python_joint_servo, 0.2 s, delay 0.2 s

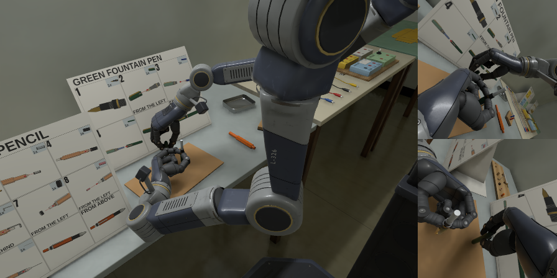R joints -11 43 -54 51 48 -45 -22, 496 160 71, 0 2 -100, 42 91 2, 3, tips 15 38 124, 24 58 125, 6 56 124, -10 43 56, -22 42 51. L joints 75 3 -42 54 94 -85 -27, 408 159 98, 3 -100 5, -99 -3 11, 0, tips 18 -35 106, 19 -55 108, 6 -45 63, -10 -43 57, -20 -38 54. Torso joints 674. Base. Camera -101 520 611, 60 -53 -60, -66 -75 0
right.servo_j([-0.183, 0.749, -0.946, 0.885, 0.835, -0.781, -0.381])
right.gripper.move(0.003)
right.move_thumb(0.015, 0.038, 0.124)
right.move_index(0.024, 0.058, 0.125)
right.move_middle(0.006, 0.056, 0.124)
right.move_ring(-0.010, 0.043, 0.056)
right.move_little(-0.022, 0.042, 0.051)
left.servo_j([1.301, 0.052, -0.731, 0.950, 1.642, -1.491, -0.466])
left.gripper.move(0.000)
left.move_thumb(0.018, -0.035, 0.106)
left.move_index(0.019, -0.055, 0.108)
left.move_middle(0.006, -0.045, 0.063)
left.move_ring(-0.010, -0.043, 0.057)
left.move_little(-0.020, -0.038, 0.054)
torso.move(0.674)
base.move(0.000, 0.000, 0.000)

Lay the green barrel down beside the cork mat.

right.servo_j([-0.185, 0.749, -0.945, 0.884, 0.835, -0.780, -0.381])
right.gripper.move(0.011)
right.move_thumb(0.015, 0.034, 0.124)
right.move_index(0.024, 0.063, 0.125)
right.move_middle(0.006, 0.060, 0.125)
right.move_ring(-0.011, 0.042, 0.056)
right.move_little(-0.021, 0.041, 0.052)
left.move_thumb(0.020, -0.054, 0.095)
left.move_index(0.022, -0.039, 0.096)
left.move_middle(0.006, -0.045, 0.064)
left.move_ring(-0.010, -0.042, 0.057)
left.move_little(-0.019, -0.038, 0.054)
